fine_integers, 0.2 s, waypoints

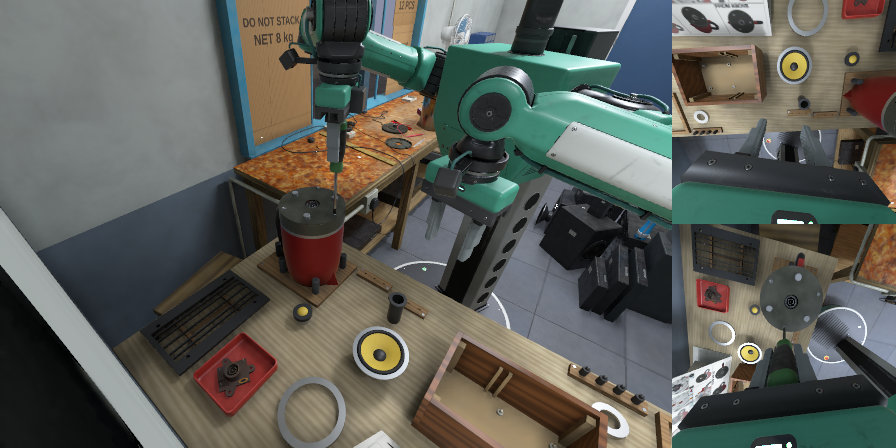R 584 50 366, 0 0 -100, -66 -75 0, 29. L 505 283 297, 0 0 -100, 20 -98 0, 50. Base. Camera 837 516 602, -39 -69 -61, -88 46 4
58415,5018,36576,-29350,11151,-66,2897,50530,28348,29709,-31252,-3125,-16,5016,0,0,0

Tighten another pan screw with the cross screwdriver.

58313,4928,36280,-26110,17481,-66,0,50566,28364,29692,-31251,-3127,-13,5016,5,-4,-2
